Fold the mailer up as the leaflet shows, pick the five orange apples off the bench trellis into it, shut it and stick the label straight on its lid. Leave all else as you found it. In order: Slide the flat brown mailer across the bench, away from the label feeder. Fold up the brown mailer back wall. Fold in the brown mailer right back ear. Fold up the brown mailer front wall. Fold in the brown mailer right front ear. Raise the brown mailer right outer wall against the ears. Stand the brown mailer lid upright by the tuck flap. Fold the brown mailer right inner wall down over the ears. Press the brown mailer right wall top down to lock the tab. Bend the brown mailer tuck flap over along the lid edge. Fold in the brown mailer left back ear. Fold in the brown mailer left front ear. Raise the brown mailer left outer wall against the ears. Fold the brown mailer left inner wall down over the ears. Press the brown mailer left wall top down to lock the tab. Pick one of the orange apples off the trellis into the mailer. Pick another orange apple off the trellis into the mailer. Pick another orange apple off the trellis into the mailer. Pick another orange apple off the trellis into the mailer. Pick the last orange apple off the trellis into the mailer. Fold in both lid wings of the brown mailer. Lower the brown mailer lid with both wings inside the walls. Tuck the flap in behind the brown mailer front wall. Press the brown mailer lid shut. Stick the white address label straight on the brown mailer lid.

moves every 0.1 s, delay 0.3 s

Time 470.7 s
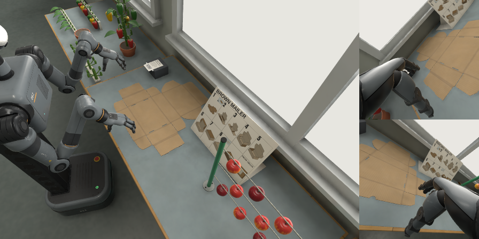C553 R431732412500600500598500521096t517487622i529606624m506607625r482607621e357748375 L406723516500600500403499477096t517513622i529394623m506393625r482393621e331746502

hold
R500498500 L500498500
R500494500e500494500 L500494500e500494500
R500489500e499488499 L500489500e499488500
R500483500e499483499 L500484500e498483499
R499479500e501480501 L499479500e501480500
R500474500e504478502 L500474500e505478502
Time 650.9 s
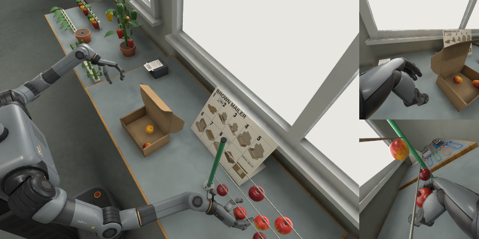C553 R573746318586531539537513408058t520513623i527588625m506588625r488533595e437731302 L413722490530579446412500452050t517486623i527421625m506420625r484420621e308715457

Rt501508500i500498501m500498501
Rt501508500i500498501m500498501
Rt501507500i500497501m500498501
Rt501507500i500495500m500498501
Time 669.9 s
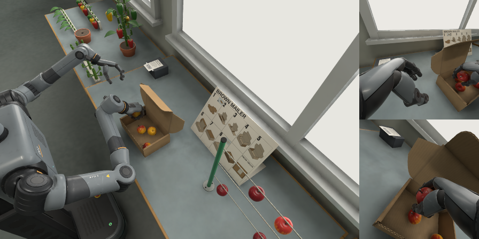C553 R444748444500600499580500561026t523537623i527584627m506576628r488533595e446710342 L413722490530579446412500452050t517486623i527421625m506420625r484420621e308715457

hold
hold
hold
hold
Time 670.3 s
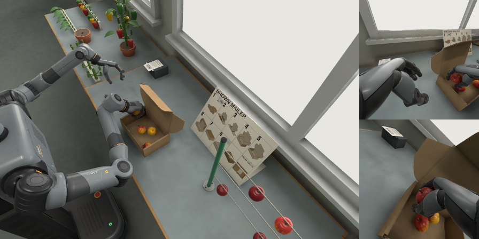C553 R444750447500600500580500561026t523537623i527584627m506576628r488533595e445710344 L413722490530579446412500452050t517486623i527421625m506420625r484420621e308714457

R504510502
R508520504
R508524504
R506523503
R503521500
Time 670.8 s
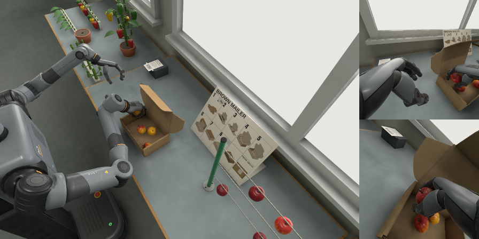C553 R445753448500600500580500561026t523537623i527584627m506576628r488533595e444711344 L413722490530579446412500452050t517486623i527421625m506420625r484420621e308715457

R502519498
R504513495
R506507492
R507505490
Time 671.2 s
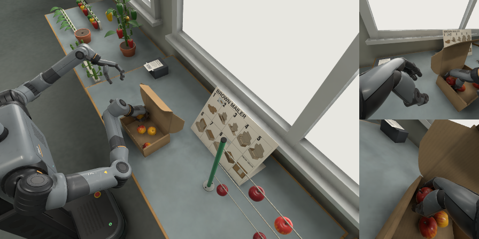C553 R447763448500600500580500561026t523537623i527584627m506576628r488533595e442714343 L413722490530579446412500452050t517486623i527421625m506420625r484420621e308714457

R506504491e506500492
R504502495
hold
hold
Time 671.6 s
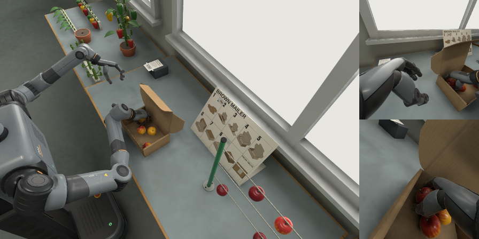C553 R449767445500600500580500561026t523537623i527584627m506576628r488533594e444715340 L413722490530579446412500452050t517486623i527421625m506420625r484420621e308715457

Rt499496500i500505500m500502499
Rt499492501
Rt498491501i501505499
Rt498491501i501505499m500502499
Rt498491501i500503500m500502499
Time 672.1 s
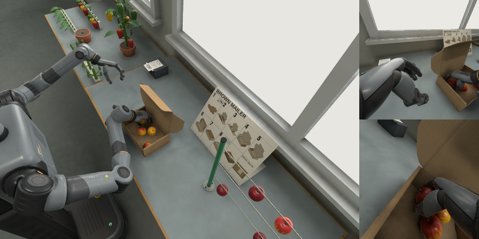C553 R450767444500600500580500561030t522535623i527586627m506577628r488533594e444715339 L413722490530579446412500452050t517486623i527421625m506420625r484420621e308715457

Rt499491500i500501500m500502499
Rt499491500m500502499
Rt499491500i500502499m500502499
Rt499492499i500502499m500503499
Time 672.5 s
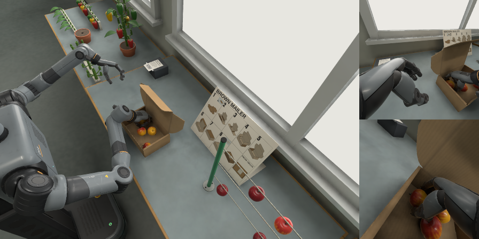C553 R450767444500600500580500561045t520524625i528592626m506579626r488533594e444715339 L413722490530579446412500452050t517486623i527421625m506420625r484420621e308715457

Rt499492499i500502499m500503499
Rt499492499m500504500
Rt499493500i500499500m500505501
Ri500499500m500505501
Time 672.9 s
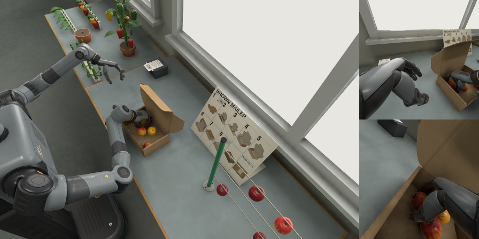C553 R450767444500600500580500561057t519514624i528593625m506582625r488533594e444715339 L413722490530579446412500452050t517486623i527421625m506420625r484420621e308715457

R500497499t500498500m500505500
R500485499i500499500
R499473499m500502499
R496467496m500502499
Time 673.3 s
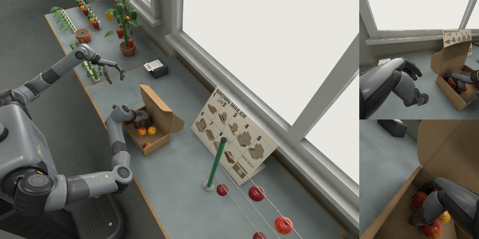C553 R450767444500600500580500561067t518506624i528592625m506587626r488533594e444715339 L413722490530579446412500452050t517486623i527421625m506420625r484420621e308715457

R493465491m500502499
R494465478m500503500e512493486
R501468465499501500500m500502500e516494474
R516478454499504500500m500501500e515499462
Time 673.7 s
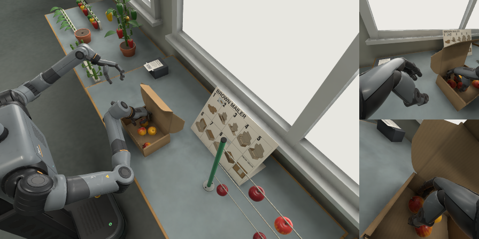C553 R449755443500600501580500561068t518506624i528591625m506590625r488533594e447712338 L413722490530579446412500452050t517486623i527421625m506420625r484420621e308715457

R529489448499506501500e513501453
R536496445500508501500e510500448
R539498445500508500500e507497447
R540498445499508500500e503495447
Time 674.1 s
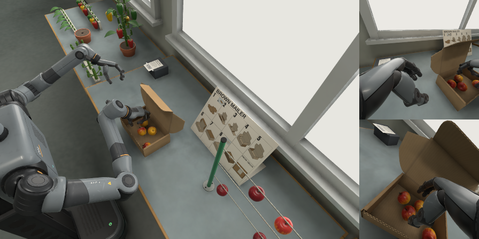C553 R453743427500600501582499557069t518506624i528591625m506592625r488533594e453711322 L413722490530578446412500452050t517486623i527421625m506420625r484420621e308715457

R541497446500509500500e500492448
R545494451504509501500e497489449
R549490457508508502500e494488452
R554485463512509502500e492487457
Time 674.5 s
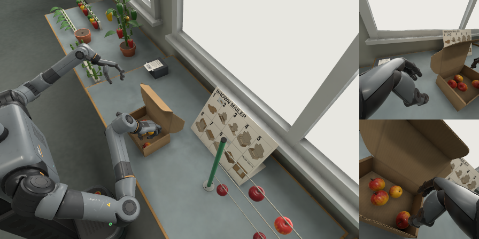C553 R470742403500600501588499547069t518506624i528591625m506592625r488533594e455709299 L413722490530578446412500452050t517486623i527421625m506420625r484420621e308715457

R556481467515509502500e491487463
R553479467516510501500e489489466
R548478463517512499500e486491468
R540475456517516497500e481492465
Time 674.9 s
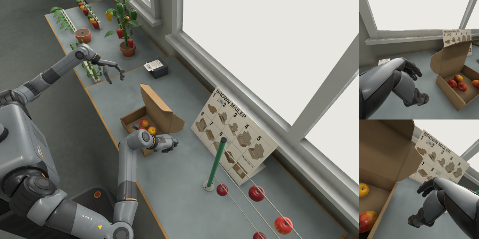C553 R492736386498599516594496535069t518506624i528591625m506592625r488533594e452704279 L413722490530579446412500452050t517486623i527421625m506420625r484420621e308715457

R532473449516520496500e477493465
R526472446516522496500e474495467
R524472445516522495500
R523472445516522495500
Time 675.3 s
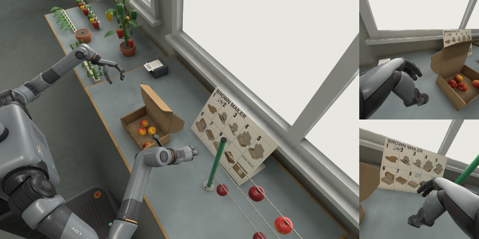C553 R512726369506592540599488513069t518506624i528591625m506592625r488533594e444700264 L413722490530578446412500452050t517486623i527421625m506420625r484420621e308715457

R523472445516523495500
R523473445516524495500
R523473445516524495500e482517496
R523473445516524495500e487516500
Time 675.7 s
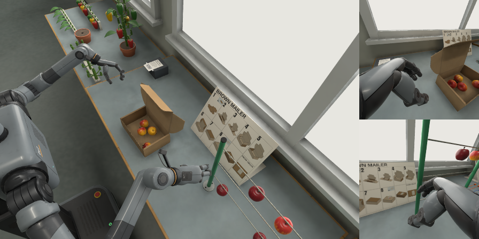C553 R523712346527579555596483476069t518506624i528591625m506592625r488533594e432701254 L413722490530579446412500452050t517486623i527421625m506420625r484420621e308715457

R523473446516523495500e493516505
R523473447516523495500e499514508
R524473447516524495500e504511511
R524473448516523495500e510508513
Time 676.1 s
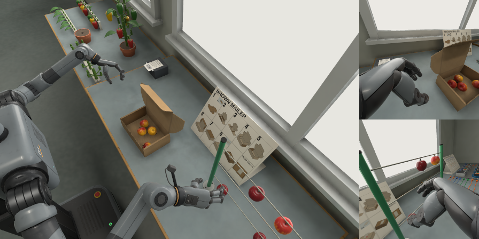C553 R534699322553561559580486442069t518506624i528591625m506592625r488533594e426708253 L413722490530579446412500452050t517486623i527421625m506420625r484420621e308715457

R524473449516523496500e514505514
R524474451515523496500e519501516
R526479459514520496500e522497517
R531491477510514497500e524494518
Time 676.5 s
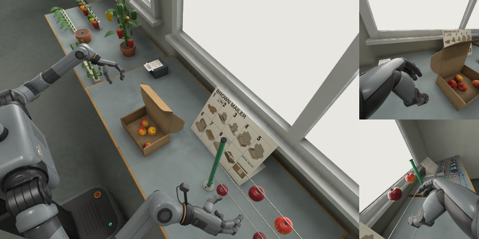C553 R546686298576543549555499416069t518506624i528591625m506592625r488533594e429711258 L413722490530579446412500452050t517486623i527421625m506420625r484420621e308715457

R534501495505508499500e524492518
R531507506
R524508510
R512505507
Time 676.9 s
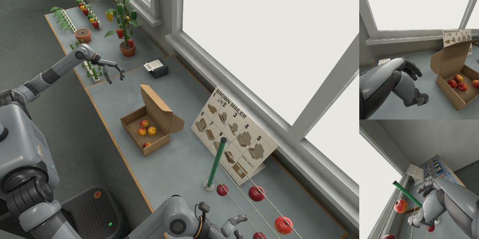C553 R559678283588531535533513407069t518506624i528591625m506592625r488533594e439709265 L413722490530579446412500452050t517486623i527421625m506420625r484420621e308715457

R503502503
hold
hold
R512504505
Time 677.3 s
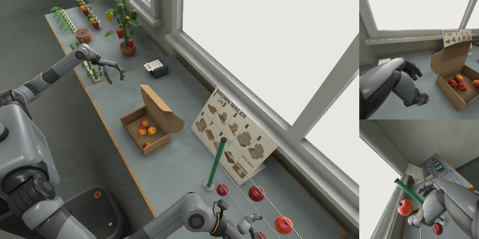C553 R567680285589531534532514406069t518506624i528591625m506592625r488533594e443708269 L413722490530579446412500452050t517486623i527421625m506420625r484420621e308715457

R523507508
R526508510500501500500
R525508510e515492517
R522506508e513491514
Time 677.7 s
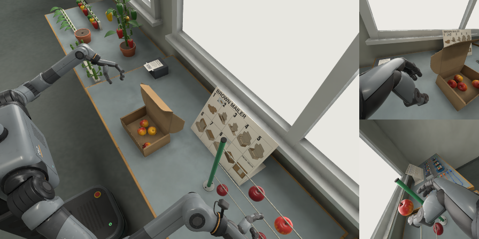C553 R570681286589531534531514406069t518506624i528591625m506592625r488533594e446707272 L413722490530579446412500452050t517486623i527421625m506420625r484420621e308715457

R518505506
R517505506
R517504507
R515503506
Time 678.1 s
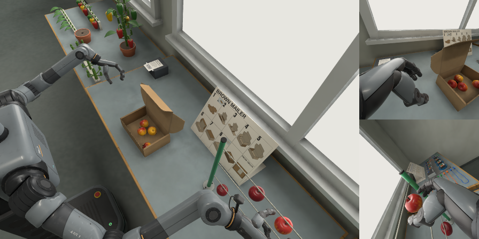C553 R581685290589531533531514406069t518506624i528591625m506592625r488533594e452703279 L413722490530579446412500452050t517486623i527421625m506420625r484420621e308715457

R511501504
R505499502
R501499500
hold
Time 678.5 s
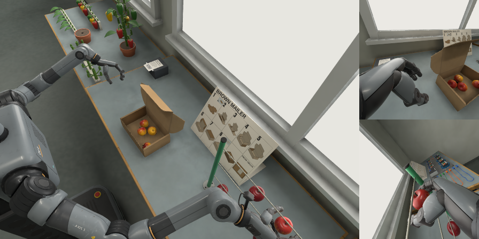C553 R588687293589531534531514406069t518506624i528591625m506592625r488533594e456700285 L413722490530579446412500452050t517486623i527421625m506420625r484420621e308715457

hold
Rt501507500i500497500m500495500
Rt501509500i499495500m500496500
Rt501509501i500498501m500498501
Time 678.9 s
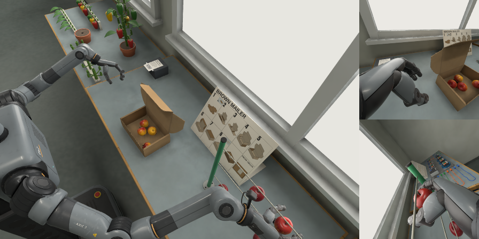C553 R589686293589531533531513406069t518506624i528591625m506592625r488533594e456700286 L413722490530579446412500452050t517486623i527421625m506420625r484420621e308715457

Rt501508500i500498501m500498501
Rt501508500i500498501m500498501
Rt501508500m500498501
Rt501507500i500498501m500498501
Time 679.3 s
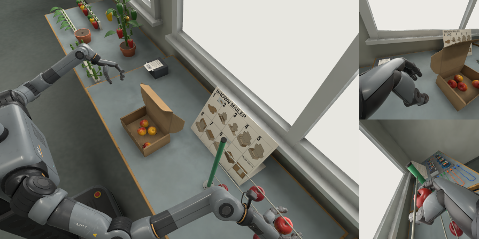C553 R589686293589531533531513406056t519516624i527588626m506588625r488533594e456700286 L413722490530579446412500452050t517486623i527421625m506420625r484420621e308715457

Rt501507500i500498501m500498501
Rt501507500i500497501m500498501
Rt501507500i500495500m500498501
Rt501507499i499495500m500498501
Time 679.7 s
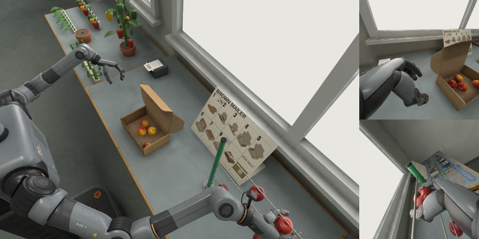C553 R589686293589531533531513406045t521524624i527586627m506586627r488533594e456700286 L413722490530579446412500452050t517486623i527421625m506420625r484420621e308715457

Rt501507499i499495500m500498501
Rt501508499i500495500m500497501
Rt501509498m500497500
Rt501509498i500495500m500496500
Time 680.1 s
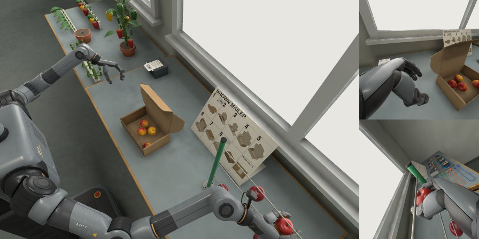C553 R589686293589531533531513406034t522531624i527581627m506583628r488533594e456700286 L413722490530579446412500452050t517486623i527421625m506420625r484420621e308715457

R499499499t501509498m500496500
Rt501509498m500496500
Rm500496500
hold
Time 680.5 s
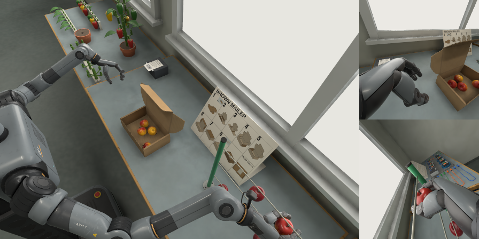C553 R589686293589531533531513406029t522534624i527580627m506579628r488533594e456700286 L413722490530579446412500452050t517486623i527421625m506420625r484420621e308715457

hold
R494497498
R486495495
R479493491
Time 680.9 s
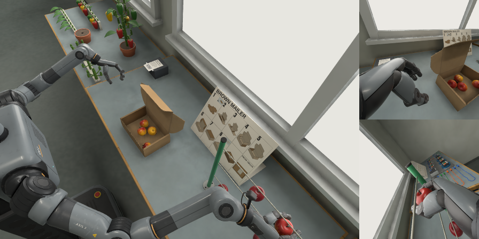C553 R588686293589531533531513406027t522534624i527580627m506575628r488533594e456700285 L413722490530579446412500452050t517486623i527421625m506420625r484420621e308715457

R473491489e484508475
R465488486e478509470
R458486485500499500500e474510468
R454487488499498500500e472510469
